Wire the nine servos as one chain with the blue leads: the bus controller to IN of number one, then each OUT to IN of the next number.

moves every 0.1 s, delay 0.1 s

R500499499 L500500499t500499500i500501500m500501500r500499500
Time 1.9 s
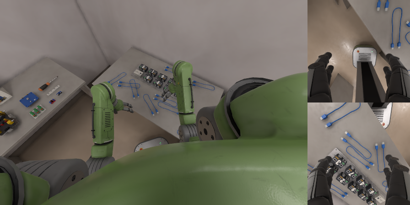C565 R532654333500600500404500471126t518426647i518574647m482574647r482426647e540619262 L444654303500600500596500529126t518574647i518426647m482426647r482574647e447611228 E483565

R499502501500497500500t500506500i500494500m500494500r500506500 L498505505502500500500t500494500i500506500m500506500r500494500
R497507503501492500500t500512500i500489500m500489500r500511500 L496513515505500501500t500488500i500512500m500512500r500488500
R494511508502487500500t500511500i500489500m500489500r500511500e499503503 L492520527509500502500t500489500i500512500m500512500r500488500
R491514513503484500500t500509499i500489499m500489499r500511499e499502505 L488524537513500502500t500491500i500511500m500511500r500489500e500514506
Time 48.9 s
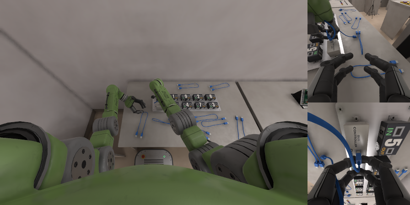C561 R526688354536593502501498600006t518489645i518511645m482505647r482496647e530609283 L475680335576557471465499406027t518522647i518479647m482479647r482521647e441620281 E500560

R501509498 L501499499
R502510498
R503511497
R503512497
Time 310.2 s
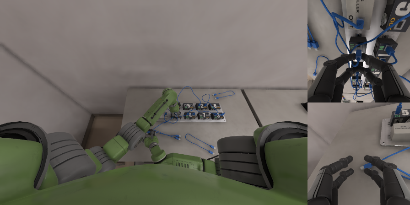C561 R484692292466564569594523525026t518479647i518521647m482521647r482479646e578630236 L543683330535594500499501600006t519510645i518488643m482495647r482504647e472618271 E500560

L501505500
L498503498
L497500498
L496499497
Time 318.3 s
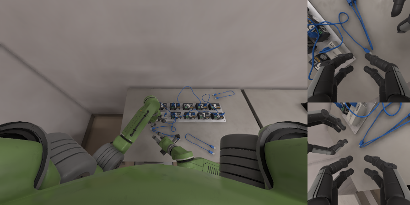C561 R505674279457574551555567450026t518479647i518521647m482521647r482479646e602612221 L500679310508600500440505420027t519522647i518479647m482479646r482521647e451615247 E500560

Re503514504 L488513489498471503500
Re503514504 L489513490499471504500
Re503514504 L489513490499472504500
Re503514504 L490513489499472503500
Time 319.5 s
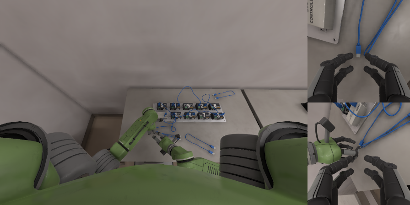C561 R505674279457574551555566450026t518479647i518521647m482521647r482479646e602612220 L491695302498600499524500403027t519521646i518479647m482479646r482521647e448616241 E500560

Re503514503
Re503514503
Re503514503
Re503514503
Re503514503
Re503514503
R500500500 L500501500
R500501501 L500501501
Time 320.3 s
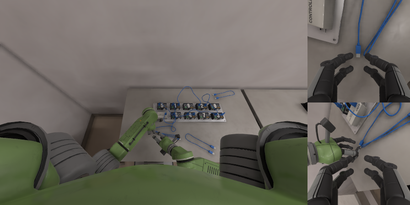C561 R505674279457574551555567450026t518479647i518521647m482521647r482479646e602612221 L491695301498600499523500403027t519521646i518479647m482479646r482521647e447616241 E500560

Re502514500
Re503514503
Re504514504 Lt499500500
Re504514504
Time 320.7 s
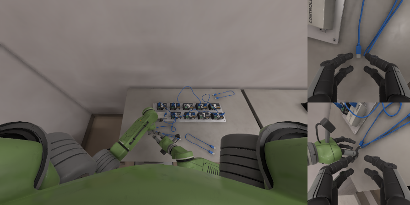C561 R505674279457574551555567450026t518479647i518521647m482521647r482479646e602612219 L491696302498600499523500403027t519521646i518479647m482479646r482521647e448617242 E500560

hold
hold
L499505500501500499500
L498510500501500498500t501500501
L499513500
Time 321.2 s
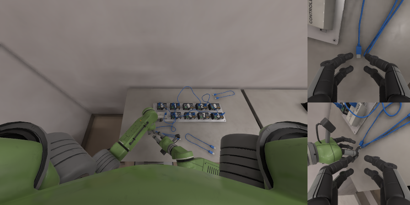C561 R505674279457574551555567450026t518479647i518521647m482521647r482479646e602612219 L491697302498600500524500403027t518521646i518479647m482479646r482521647e447617241 E500560

L499514500
L499512499t500502500
L499508499
Lt500501500
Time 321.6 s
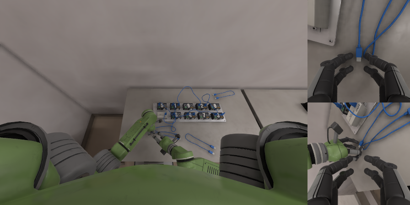C561 R505674279457574551555566450026t518479647i518521647m482521647r482479646e602612219 L491702302500600500524500403027t519521647i518479647m482479646r482521647e448619242 E500560

hold
Lt500496500i500503500m500502500r500497500
Lt500494500i500505500m500504500r500495500
Lt500494499i500505500m500504500
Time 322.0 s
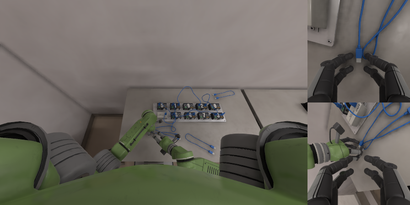C561 R505674279457574551555567450026t518479647i518521647m482521647r482479646e602612219 L491703302500600500523500403025t519520647i518480647m482480646r482520647e448619242 E500560

Lt500494500i500505500m500505500r500495500
Lt500494500i500505500m500505500r500495500
Li500505500r500495500
Lt500499500i500501500m500505500r500495500
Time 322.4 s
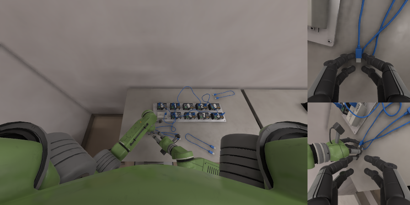C561 R505674279457574551555567450026t518479647i518521647m482521647r482479646e602612219 L491703302500600500523500403013t519514647i518485647m482485646r482514647e448619242 E500560

Lm500505500r500495500
L499501500i500500499m500505500r500495500
Lm500505500r500495500
Lm500505500r500495500
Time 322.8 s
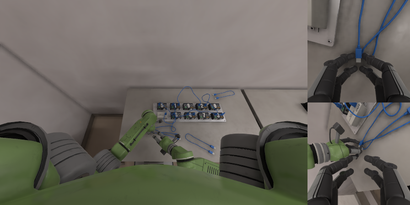C561 R505674279457574551555567450026t518479647i518521647m482521647r482479646e602612219 L491703302500600500523500403014t519514647i518484647m482491647r482508647e448619242 E500560

Lm500505500r500495500
Lm500505500r500494500
Lm500506499r500494499
Lt500497499i500502499m500504498r500496498
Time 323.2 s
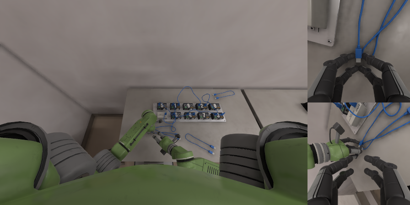C561 R505674279457574551555567450026t518479647i518521647m482521647r482479646e602612219 L491703302500600500523500403014t519514647i518484647m482493648r482506648e448619242 E500560

Lt500485494i500519492m500521489r500479488
Lt500474486i500534481m500535476r500465475
Lt500468480i500543471m500543465r500456464
Lr500457465
